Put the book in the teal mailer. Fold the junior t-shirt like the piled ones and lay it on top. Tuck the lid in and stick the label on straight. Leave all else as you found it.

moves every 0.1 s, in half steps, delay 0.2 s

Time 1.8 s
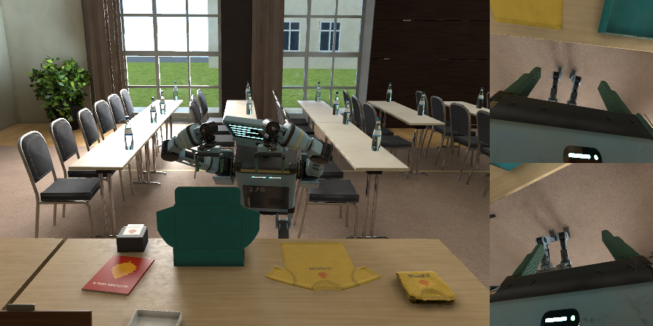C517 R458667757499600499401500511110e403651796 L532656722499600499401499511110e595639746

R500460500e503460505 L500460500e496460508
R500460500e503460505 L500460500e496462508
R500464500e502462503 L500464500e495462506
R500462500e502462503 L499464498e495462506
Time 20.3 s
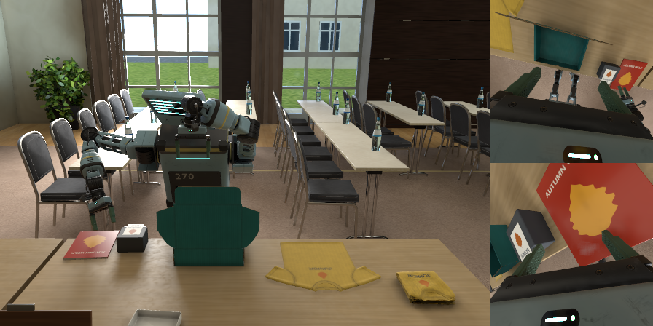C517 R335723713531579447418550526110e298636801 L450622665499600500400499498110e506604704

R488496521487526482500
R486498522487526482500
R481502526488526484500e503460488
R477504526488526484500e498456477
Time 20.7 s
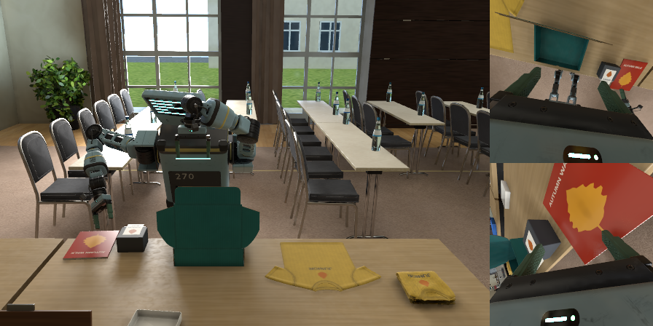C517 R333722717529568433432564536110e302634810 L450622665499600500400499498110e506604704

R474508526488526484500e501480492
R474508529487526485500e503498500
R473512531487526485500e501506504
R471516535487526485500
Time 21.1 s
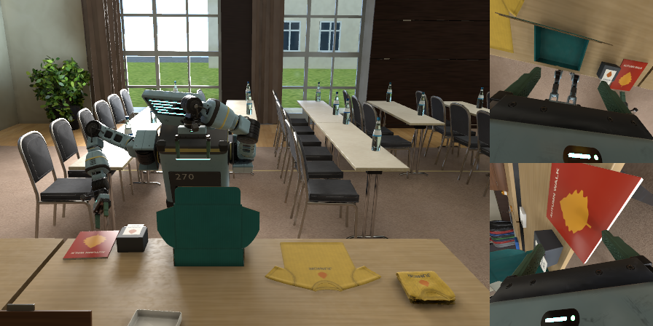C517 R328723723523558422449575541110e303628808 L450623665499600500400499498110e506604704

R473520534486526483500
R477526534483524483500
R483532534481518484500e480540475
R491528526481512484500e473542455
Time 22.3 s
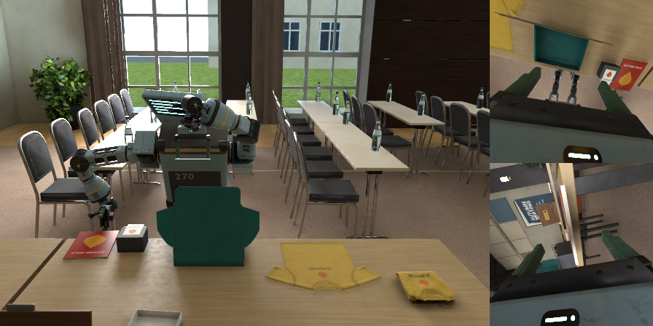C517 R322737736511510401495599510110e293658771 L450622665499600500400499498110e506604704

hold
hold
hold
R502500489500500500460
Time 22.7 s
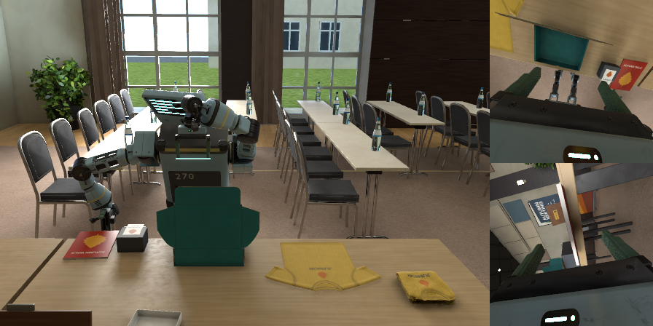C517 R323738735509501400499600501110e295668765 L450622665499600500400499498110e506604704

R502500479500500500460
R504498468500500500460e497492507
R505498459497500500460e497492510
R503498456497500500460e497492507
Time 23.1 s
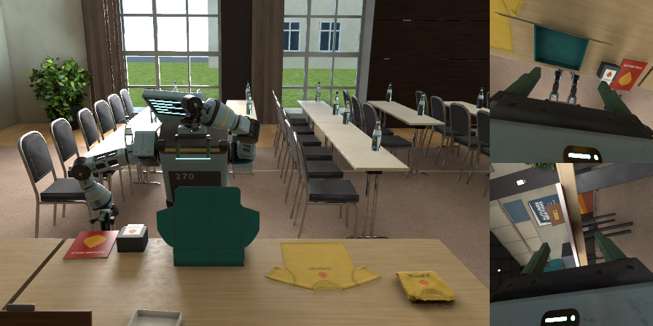C517 R323738732509501400499600501079e295667765 L450622665499600500400499498110e506604704

R503498456499500498470e498492504
R505498455e498492504
R506498457498500501500e500498503
R504498465
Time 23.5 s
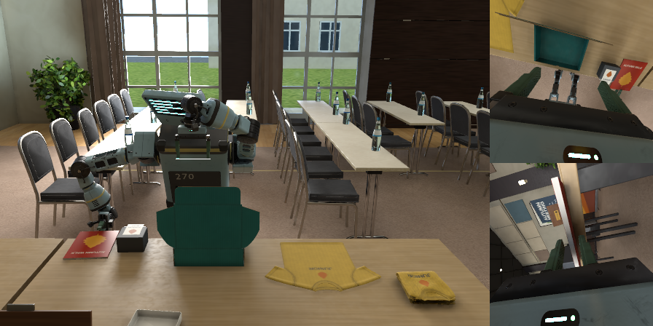C517 R324738722509499400500600499028e294666766 L450622665499600500400499498110e506604704

R501500474
R501500487499500498500
R500500497
hold
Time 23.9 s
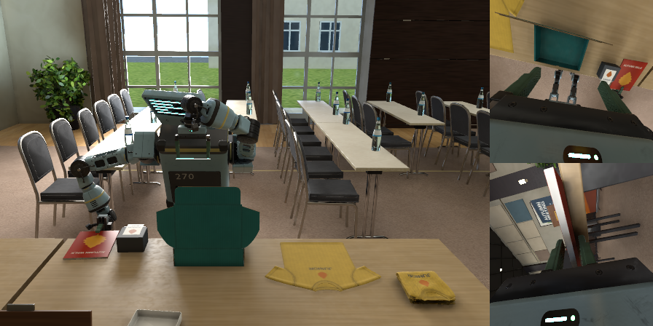C517 R325737715509498400499600498028e294665766 L450622665499600500400499498110e506604704

hold
R500500500500500500473
hold
hold
hold
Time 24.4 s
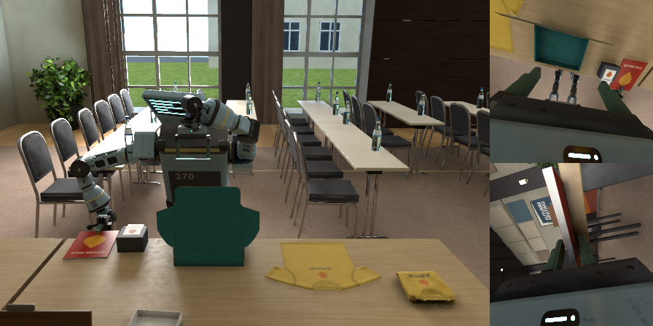C517 R325737715509498400500600498021e294665766 L450622665499600500400499498110e506604704

hold
hold
hold
hold
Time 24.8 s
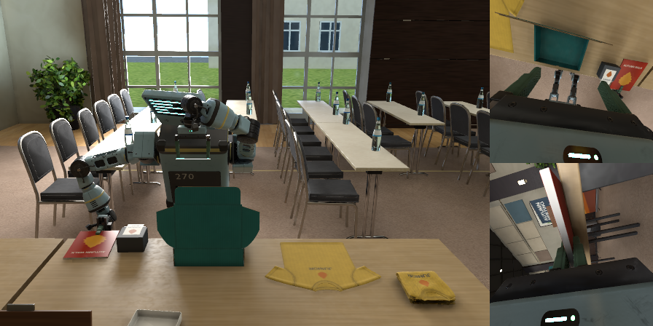C517 R325738715509499400500600499009e294665766 L450622665499600500400499498110e506604704

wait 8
R499480498496502501500
R495458493496504501500
R488442477495504503500
R484432460499506508500
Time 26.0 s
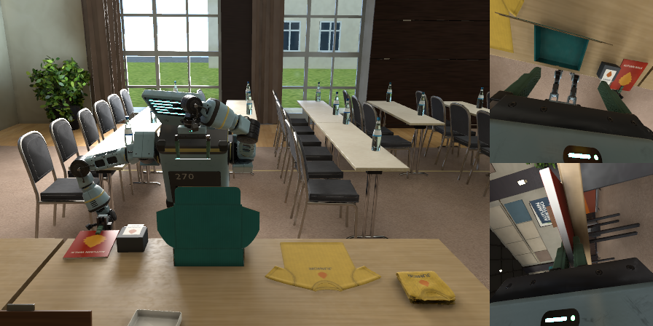C517 R325737715508499400500600499009e294664767 L450622665499600500400499498110e506604704

R481432452501508512500
R480436448502506513500
R479438444503504515500
R480440441506504515500
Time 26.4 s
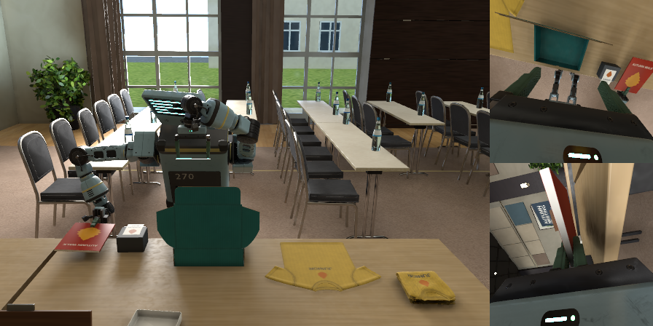C517 R322723707503501400494600501009e292651774 L450622665499600500400499498110e506604704

R481444440507502517500
R483444438507498517500
R485446437510494517500
R489450437514490517500
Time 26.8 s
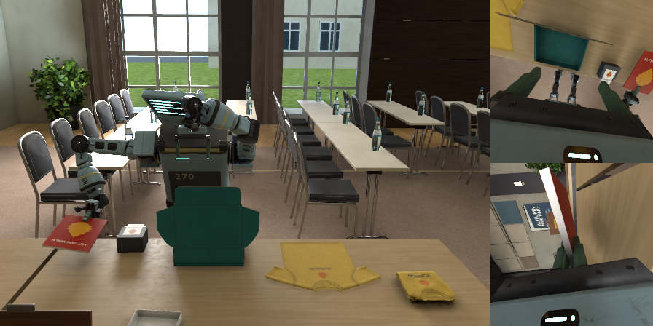C517 R317710694500509400482598509009e293639781 L450622665499600500400499498110e506604704

R497458438516486516500
R502462442516482516500
R511470450515478511500
R520478459515478507500
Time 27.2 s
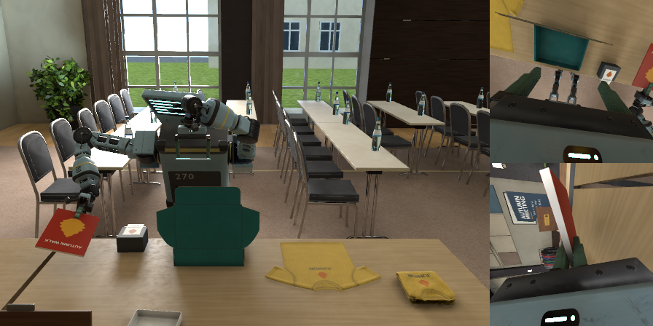C517 R315700680507523403469593519009e294632786 L450622665499600500400499498110e506604704

R522484472510480503500
R520488483507484500500
R519492489504486499500
R515494490504488499500
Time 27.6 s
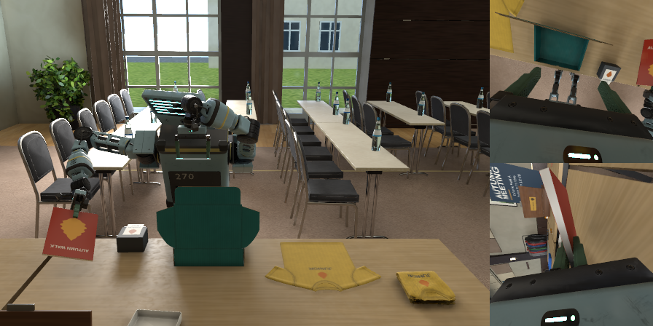C517 R319695671521536409459588525009e294632785 L450622665499600500400499498110e506604704

R509492491503492500500
R514494495502490499500e503470473
R519494496503488498500e505464469
R517494496503488498500e507464468
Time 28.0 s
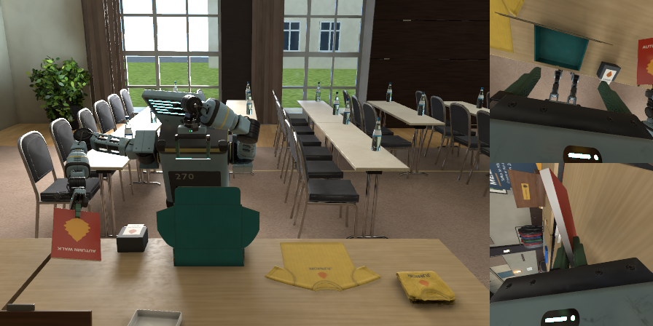C517 R322694669529541414456586526009e294633783 L450622665499600500400499498110e506604704

R519492496503486498500e508464467
R530488498505480497500e512456459
R542486500507474495500e516452454
R547486503508472494500e518456453
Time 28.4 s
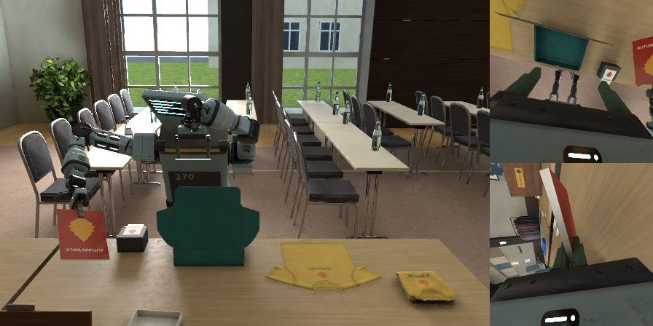C517 R327694668538544419455585525009e295624775 L450622665499600500400499498110e506604704

R547486508508472494500e519464457
R550484511507472493500e518470463
R549484514506472491500e516478464
R549482517504470492500e516482467
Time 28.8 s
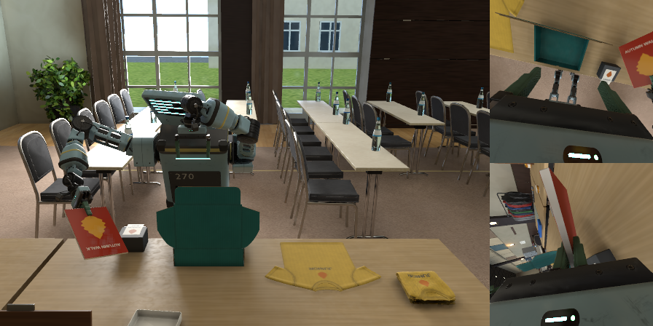C517 R337691670556548433452585522009e300613764 L450622665499600500400499498110e506604704

R544486517504474492500e511488475
R524492510501486494500e505498487
R507496503e499504498
R500496500499500498500e497504502
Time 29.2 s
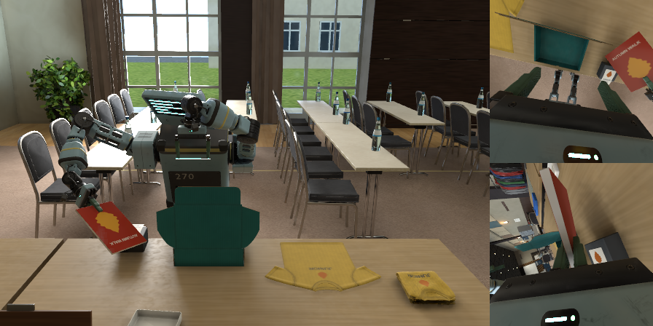C517 R347688673572548450453587516009e304608756 L450622665499600500400499498110e506604704

Re497504502
hold
hold
hold
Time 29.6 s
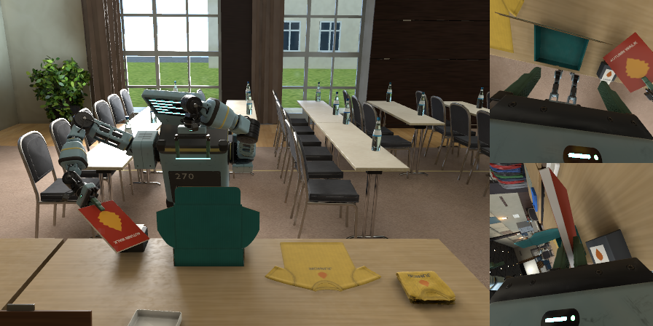C517 R348688674573548451453587515009e304607756 L450622665499600500400499498110e506603704

hold
hold
R494488495495504496500
R488476487494510495500
R483464480491516491500
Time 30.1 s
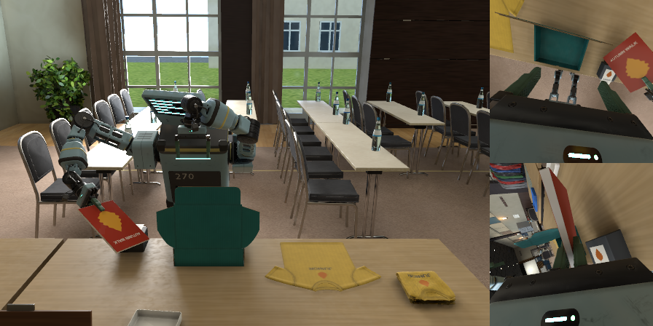C517 R348688674573548451453587515009e304608756 L450622665499600500400499498110e506604704

R480456475487520489500
R477450472487522489500
R475450471487520489500
R477452472486520490500
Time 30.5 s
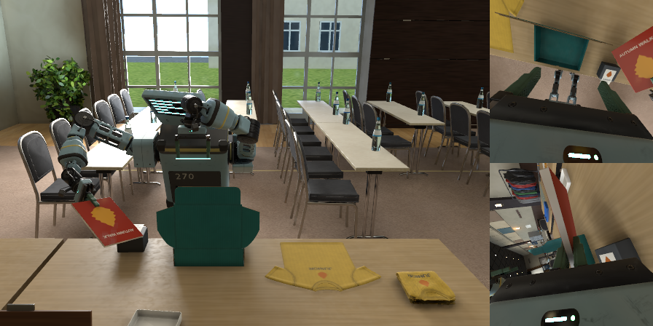C517 R344680669568540438460590515009e302608762 L450622665499600500400499498110e506604704

R479454474487520489500
R482460478489516491500
R487472485491512494500
R493486493495506496500
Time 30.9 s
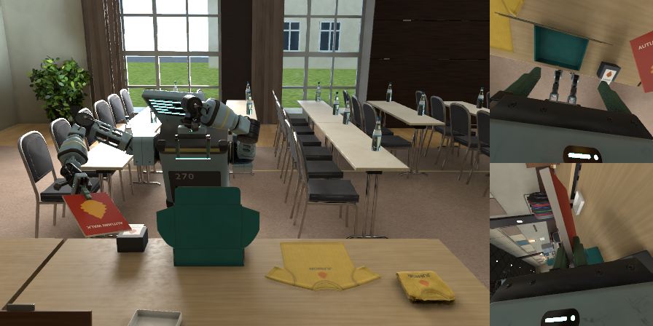C517 R339670662559530425468594513009e301611768 L450622665499600500400499498110e506604704

hold
R500496500
hold
hold
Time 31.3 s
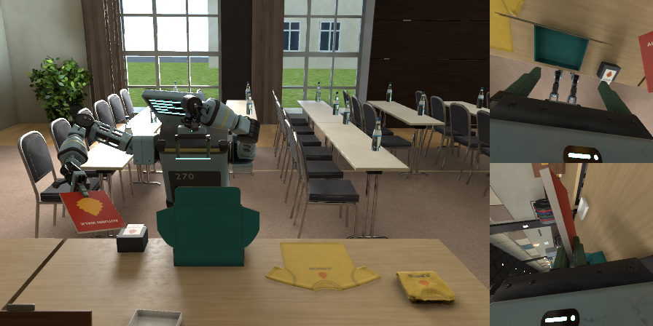C517 R337667661556528422470595512009e300612770 L450622665499600500400499498110e506604704

hold
R500496500496500498500
hold
hold
R502498499
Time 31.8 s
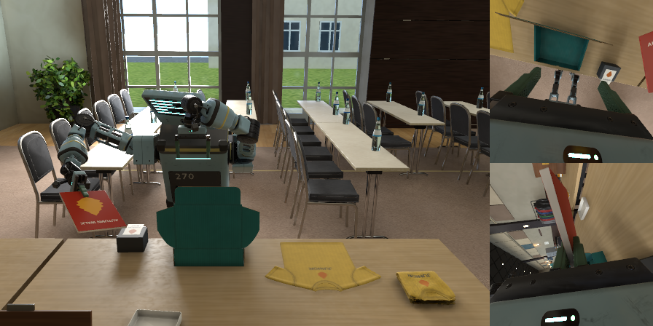C517 R338667661557527422470595512009e300612770 L450622665499600500400499498110e506604704

R503498498
R505498494
R512500489
R519500482497502500500e500504483
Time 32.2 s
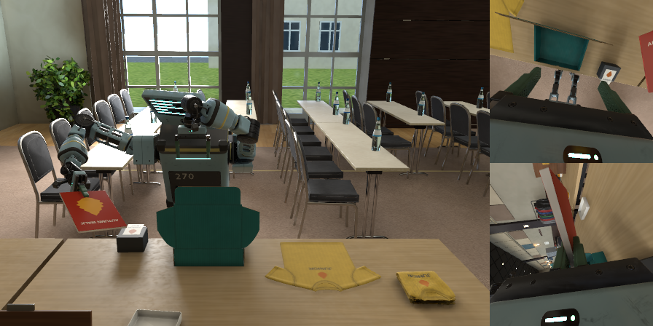C517 R338667661557527422470595512009e300613770 L450622665499600500400499498110e506604704

R525500477e499504478
R529502475498500501500e495514476
R531502471497502502500e493522476
R532502469497504502500e491530477
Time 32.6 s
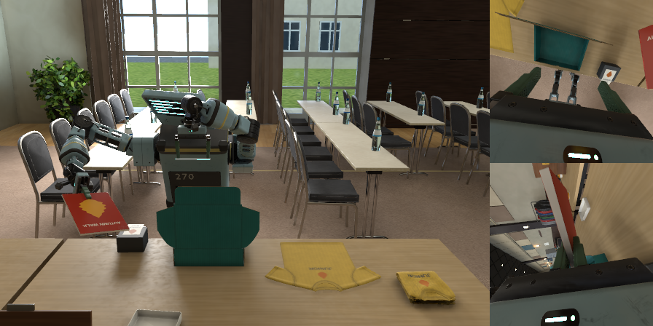C517 R343668656556528422470595512009e299614766 L450622665499600500400499498110e506604704

R533500471496504501500e489536478
R531500475496504501500e486546483
R525500480497506502500
R515500487497506502500
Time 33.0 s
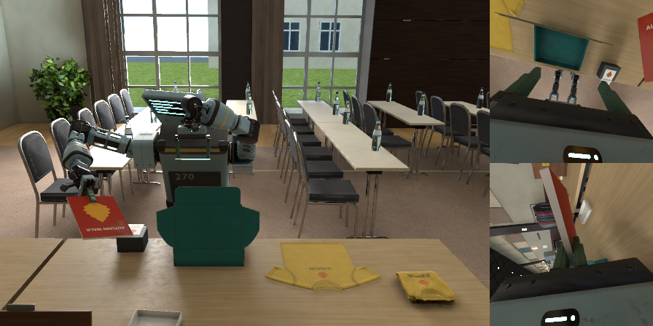C517 R349668649552528419467594512009e298619760 L450622665499600500400499498110e506604704

R505500494496506501500e481582508
R500498500e487580512
R495498503497502500500e489574515
R495498506e493562515
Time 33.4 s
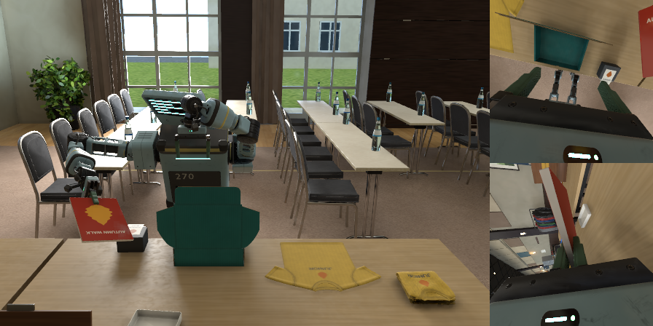C517 R352669647547530417465593513009e294633760 L450622665499600500400499498110e506604704

R492498506496502501500e496552515
R490498507496502501500e497544512
R489498508497502500500e497538512
R490498507497502500500e498528511
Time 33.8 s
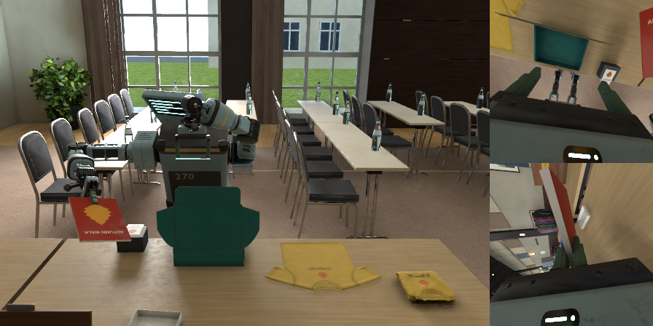C517 R350669648545530416464592514009e292646763 L450622665499600500400499498110e506604704

R495502506e500520507
R498496504e501510504
Re500504500
hold
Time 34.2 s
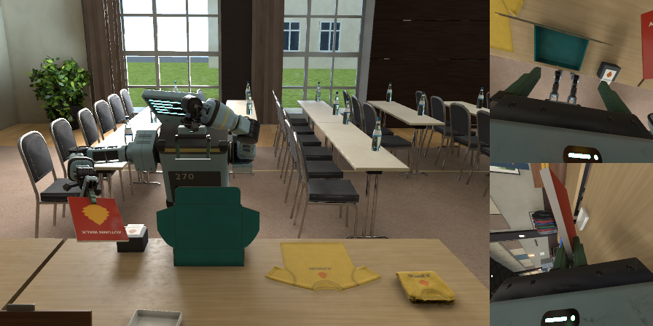C517 R348670649544530415464592514009e292652766 L450622665499600500400499498110e506604704

hold
R500494500497500500500
R500498500
R500498500e503512500
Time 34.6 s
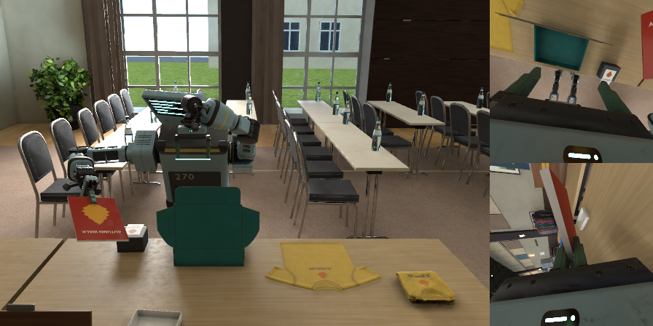C517 R348669649544530415464592514009e292652766 L450622665499600500400499498110e506604704

Re502524503
Re503526500
Re504534499
R498500501e506546501
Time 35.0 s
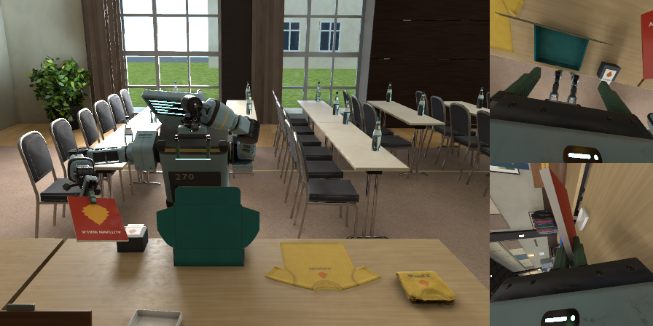C517 R348669649544530415464592514009e292654766 L450622665499600500400499498110e506604704

Re509556499
Re514566495
Re517568493
Re517558493
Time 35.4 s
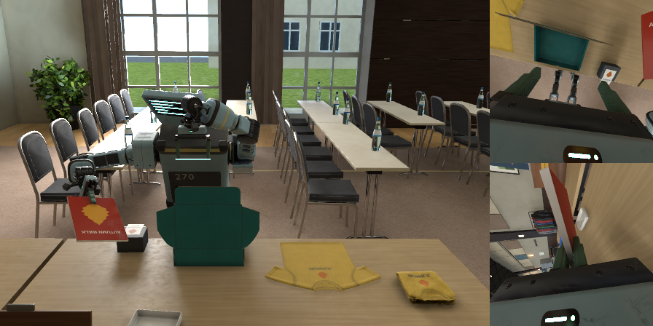C517 R348669649544531416463592514009e293662766 L450622665499600500400499498110e506604704

hold
hold
R501500509500496497500
R502502516504490495500
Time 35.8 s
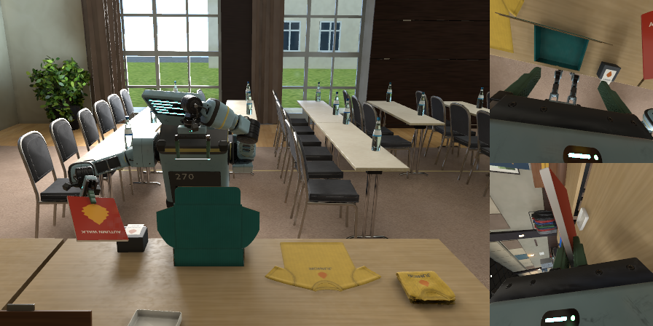C517 R348669649544530416463592514009e296672765 L450622665499600500400499498110e506604704

R499502523505484494500
R497504530509480491500
R496504532509478489500
R496504532507480490500
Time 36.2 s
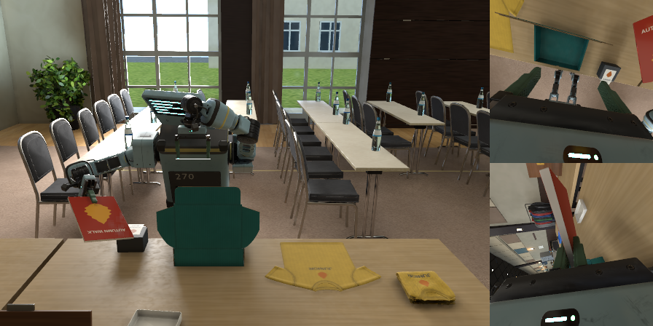C517 R348670653551533421465592515009e296672767 L450622665499600500400499498110e506604704

R499504533509480491500
R500504534510478490500
R502504533509476491500
R506506533507476493500
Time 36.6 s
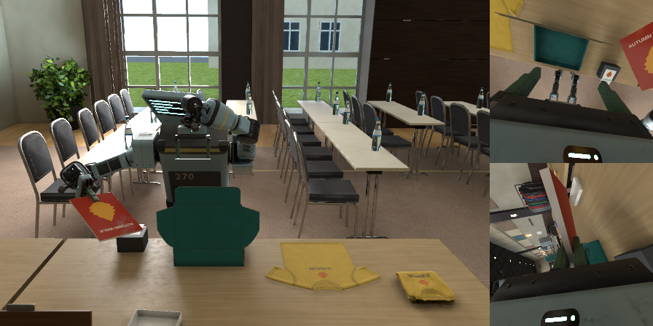C517 R347672661568535436468593518009e297678768 L450622665499600500400499498110e506604704

R513506535505476494500
R517504534502474496500
R523504533502474499500
R525506531500474500500
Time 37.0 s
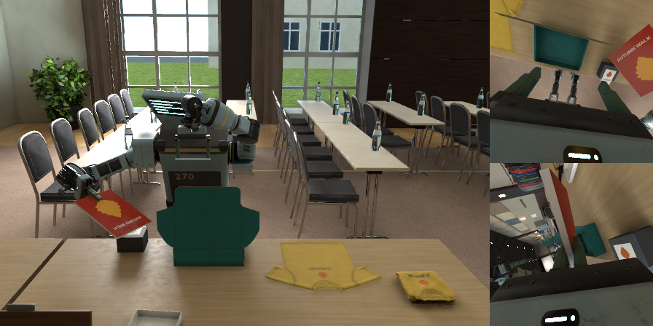C517 R349673669580536452469593517009e298680767 L450622665499600500400499498110e506604704

R527506530499474498500
R527506530499474498500
R529506531500474500500
R537506530500474500500
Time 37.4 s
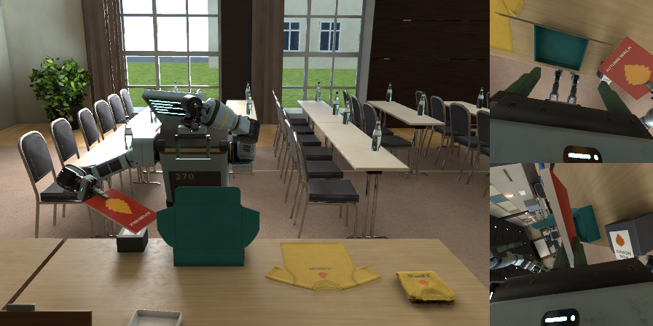C517 R355675676588537470465593511009e299680765 L450622665499600500400499498110e506604704

R550508528500474500500
R562510525500476500500
R569508517499480498500
R574506511499486498500
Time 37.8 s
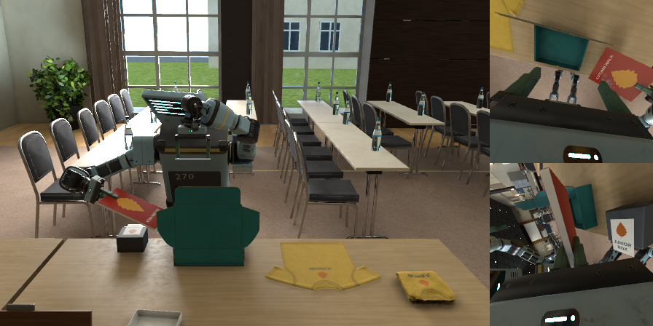C517 R364677682592539489462592503009e299680761 L450622665499600500400499498110e506604704

R577506504500490500500
R576504502500492500500
R576502500500494500500
R576500497
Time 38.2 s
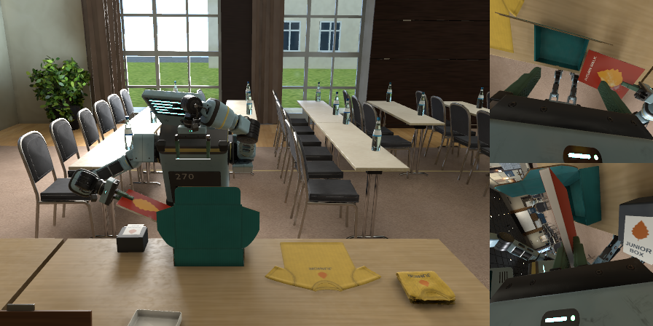C517 R381679684591540499460591499009e303683753 L450622665499600500400499498110e506604704

R575498495502500499500
R575498495500500500500
R577498494500500500500
R577500494500500500500
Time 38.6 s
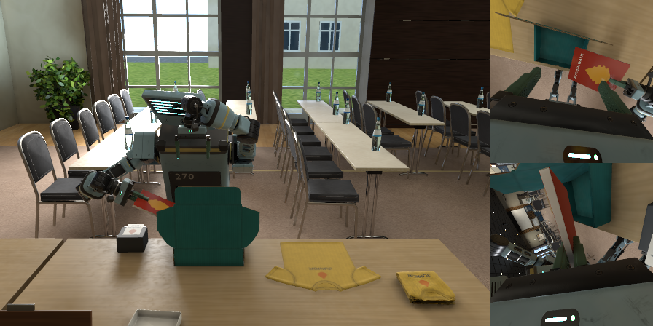C517 R398679684591542501458591498009e308688743 L450622665499600500400499498110e506604704

R576500492500500500500
R576500492500500500500
R576502490501502502500
R575504488500502503500
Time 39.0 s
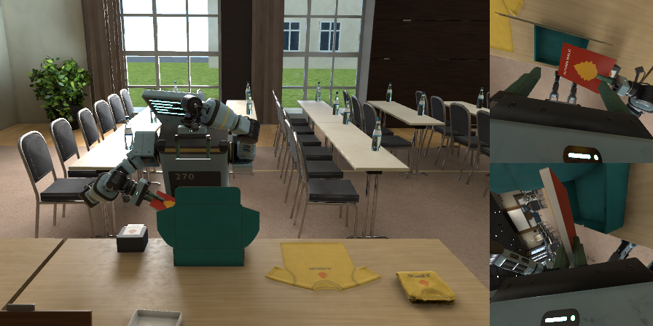C517 R413680683590544501456590498009e317691732 L450622665499600500400499498110e506604704

R575504488500500503500
R575504488501500502500
R574506486500500500500
R572510483500500500500
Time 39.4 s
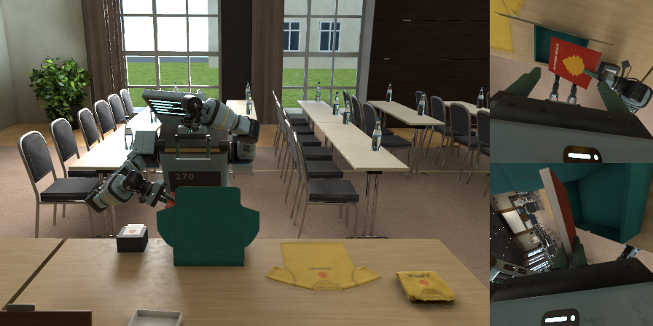C517 R432681681587549501451587498009e328693721 L450622665499600500400499498110e506604704

R557512484500500500500
R537510486
R517506490
hold
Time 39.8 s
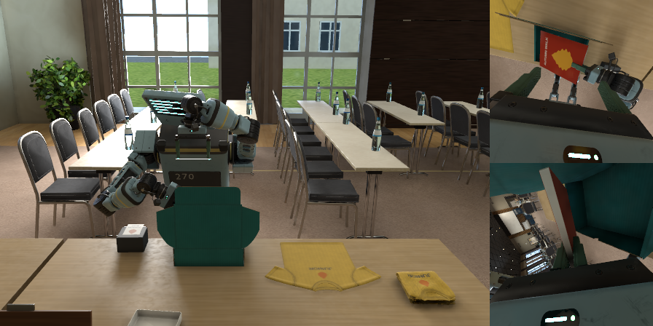C517 R446684677586551501449586498009e340694713 L450622665499600500400499498110e506604704

hold
hold
R504500495
R509504491503500498500
R513508488
